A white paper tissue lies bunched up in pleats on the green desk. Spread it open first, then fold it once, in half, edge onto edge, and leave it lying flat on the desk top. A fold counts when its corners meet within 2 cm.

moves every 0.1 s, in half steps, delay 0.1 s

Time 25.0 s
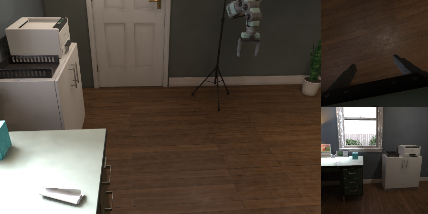C529 R650663729500600500600500507110e630596779

hold
R500506500
R500520500e500520500
R500536500e500536498
R500542500e500544498
R500536500e498538498
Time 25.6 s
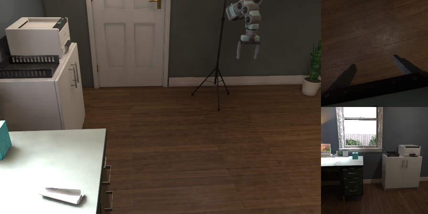C529 R650669729500600500600500507110e630600779

R500524500e500526500
Re500510500
Re502502502
hold
hold
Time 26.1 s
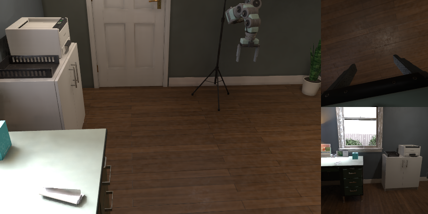C529 R650673729500600500600500507110e630606779

hold
R504500478496488504496
R509500454492474510491
R517500432488462514500
R517500422486456516485
